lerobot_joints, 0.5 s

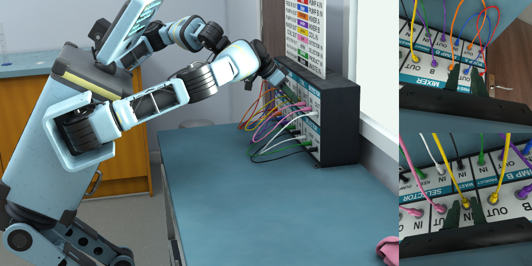R joints 139 -1 -99 52 -103 70 -124, 738 7 1034, 64 0 -77, -2 100 -1, 24. L joints 152 38 -103 100 -102 79 -109, 628 203 1076, 63 10 -77, -15 99 1, 24. Torso joints 341. Base. Camera 216 -1773 1540, 11 94 -32, 99 -13 -6
{"right_j1.pos": 138.9, "right_j2.pos": -0.8, "right_j3.pos": -99.2, "right_j4.pos": 52.0, "right_j5.pos": -103.0, "right_j6.pos": 69.5, "right_j7.pos": -124.2, "right_grip.pos": 22, "left_j1.pos": 152.3, "left_j2.pos": 37.9, "left_j3.pos": -102.7, "left_j4.pos": 99.8, "left_j5.pos": -102.3, "left_j6.pos": 78.8, "left_j7.pos": -109.1, "left_grip.pos": 22, "t1.pos": 340.7, "forward.pos": 0.0, "left.pos": 0.0, "turn_left.pos": 0.0}

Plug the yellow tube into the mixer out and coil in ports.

{"right_j1.pos": 145.3, "right_j2.pos": 10.7, "right_j3.pos": -100.6, "right_j4.pos": 75.5, "right_j5.pos": -103.0, "right_j6.pos": 74.7, "right_j7.pos": -110.8, "right_grip.pos": 22, "left_j1.pos": 152.9, "left_j2.pos": 40.2, "left_j3.pos": -101.2, "left_j4.pos": 107.3, "left_j5.pos": -103.0, "left_j6.pos": 82.6, "left_j7.pos": -103.2, "left_grip.pos": 22, "t1.pos": 341.0, "forward.pos": 0.0, "left.pos": 0.0, "turn_left.pos": 0.0}
